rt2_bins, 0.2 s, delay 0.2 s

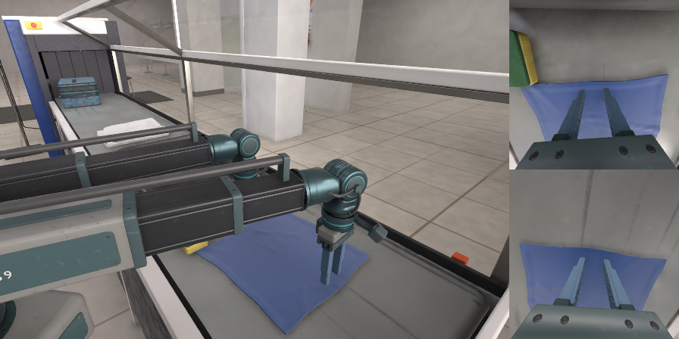R 366 -711 41, 0 0 -100, -78 63 0, 34. L 549 -490 41, 0 -1 -100, 78 -63 0, 35. Camera -139 -611 529, 90 13 -42, 13 -99 -1

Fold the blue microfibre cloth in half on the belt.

0 128 129 128 128 128 128 147 128 128 129 128 128 128 145
